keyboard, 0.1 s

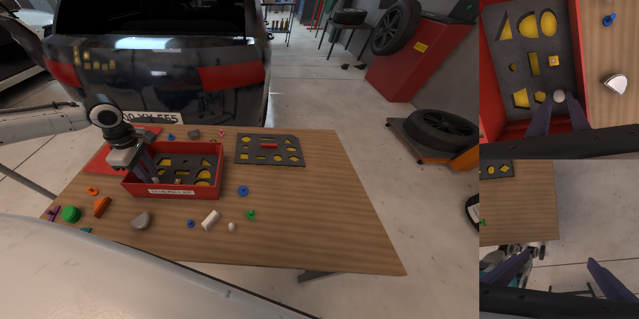R 442 188 64, 0 100 0, 96 0 -29, 128. L -305 466 323, 0 100 0, -3 0 -100, 32. Base. Head 17 49. Camera 522, 0 76 65, 100 0 0

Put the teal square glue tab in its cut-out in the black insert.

L> a3 r20 s3 q2 x1
